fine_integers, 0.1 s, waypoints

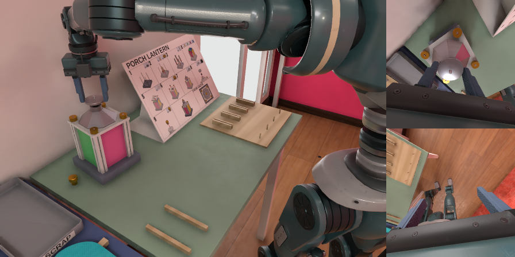R 357 -215 416, 0 0 -100, 0 -100 0, 110. L 311 658 229, 0 0 -100, -7 -100 0, 53. Base. Camera -458 493 614, 82 -12 -55, -15 -99 0
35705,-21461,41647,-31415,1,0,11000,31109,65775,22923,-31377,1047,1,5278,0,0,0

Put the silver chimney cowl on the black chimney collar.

35688,-21451,41659,-31415,1,0,11000,31012,65795,22683,-31373,1047,-3,4496,-2,5,-2
